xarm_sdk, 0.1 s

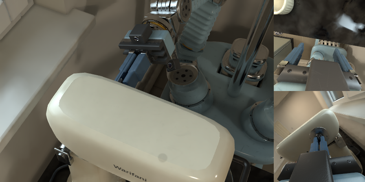R 525 -195 1047, 100 0 0, 0 -91 -41, 9. L 424 203 838, 0 0 -100, 0 -100 0, 94. Camera 887 -13 1605, -52 -23 -82, -42 91 2
right.set_servo_cartesian([525.1, -194.6, 1047.2, -90.5, -65.8, -89.7])
right.set_gripper_position(81)
left.set_servo_cartesian([424.4, 202.6, 838.3, -180.0, 0.1, 0.0])
left.set_gripper_position(850)

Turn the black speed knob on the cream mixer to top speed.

right.set_servo_cartesian([525.0, -193.9, 1047.6, -90.1, -61.6, -90.0])
right.set_gripper_position(57)
left.set_servo_cartesian([424.5, 202.8, 838.3, -180.0, 0.0, 0.0])
